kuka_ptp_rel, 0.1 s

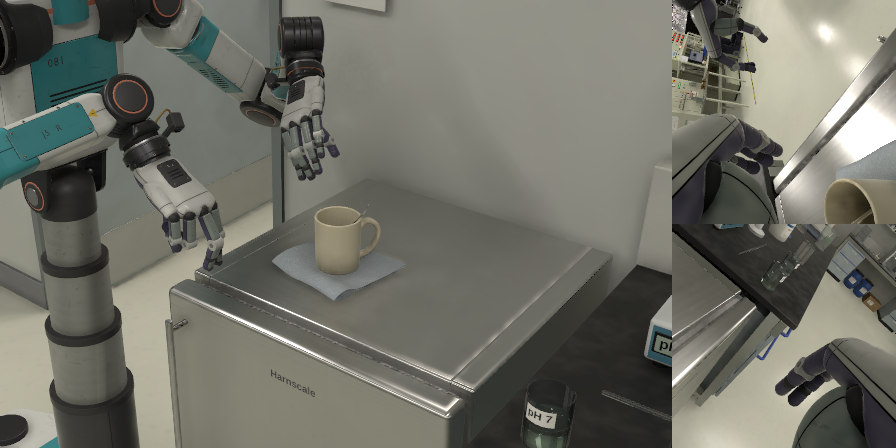R joints 70 49 -76 134 41 -92 79, 440 -113 169, 0 0 -100, 100 0 0, 55, tips 15 12 122, 23 83 123, 6 83 123, -9 32 79, -18 32 70. L joints 10 46 2 139 65 -83 -45, 408 209 191, 49 12 -86, -23 97 0, 93, tips 15 9 122, 21 -103 119, 5 -104 123, -12 -105 120, -28 -101 99. Torso joints 460. Camera 1245 -867 758, -53 72 -45, 80 60 1

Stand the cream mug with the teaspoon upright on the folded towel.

R: GRIP(55.6)
L: PTP_REL {A1 0.78, A2 0.34, A3 0.16, A4 0.36, A5 0.69, A6 -0.56, A7 0.76}
